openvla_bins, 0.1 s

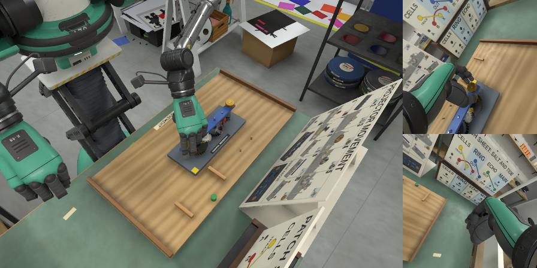R -248 89 512, -1 61 79, 71 56 -42, 0, tips 21 44 80, 17 48 124, 6 44 75, -10 40 66, -22 38 60. L -44 25 769, -2 61 79, -30 -75 58, 35, tips 15 -22 124, 24 -71 125, 7 -71 125, -10 -40 66, -22 -39 59. Base. Camera 724, 1 -61 -79

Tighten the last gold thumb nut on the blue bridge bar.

128 128 128 128 128 128 0 128 128 128 128 128 128 128 128 128 128 128 128 128 128 128 128 128 128 129 104 96 92 128 128 128 128 128 128 128 128 128 128 128 128 128 128 128 128 128 128
